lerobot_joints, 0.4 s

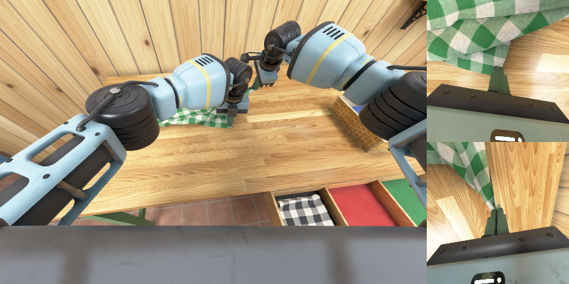R joints 118 21 -85 57 -104 73 -62, 738 -177 892, 37 6 -93, 92 15 37, 2. L joints 115 -11 -95 41 -90 84 51, 602 -65 814, 0 0 -100, -3 -100 0, 0. Torso joints 356. Base. Head 0 55. Camera 203 0 1246, 57 0 -82, 0 -100 0
{"right_j1.pos": 118.1, "right_j2.pos": 20.9, "right_j3.pos": -84.8, "right_j4.pos": 56.5, "right_j5.pos": -104.5, "right_j6.pos": 72.7, "right_j7.pos": -62.4, "right_grip.pos": 2, "left_j1.pos": 115.5, "left_j2.pos": -11.3, "left_j3.pos": -94.7, "left_j4.pos": 40.7, "left_j5.pos": -90.5, "left_j6.pos": 83.7, "left_j7.pos": 50.7, "left_grip.pos": 0, "t1.pos": 355.9, "forward.pos": 0.0, "left.pos": 0.0, "turn_left.pos": 0.0, "pan.pos": 0.1, "tilt.pos": 55.0}

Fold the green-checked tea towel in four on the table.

{"right_j1.pos": 118.1, "right_j2.pos": 20.8, "right_j3.pos": -84.8, "right_j4.pos": 56.3, "right_j5.pos": -104.4, "right_j6.pos": 72.7, "right_j7.pos": -62.5, "right_grip.pos": 0, "left_j1.pos": 115.2, "left_j2.pos": -11.2, "left_j3.pos": -94.8, "left_j4.pos": 40.8, "left_j5.pos": -90.6, "left_j6.pos": 83.4, "left_j7.pos": 50.7, "left_grip.pos": 7, "t1.pos": 355.8, "forward.pos": 0.1, "left.pos": -0.1, "turn_left.pos": 0.0, "pan.pos": 0.1, "tilt.pos": 55.0}
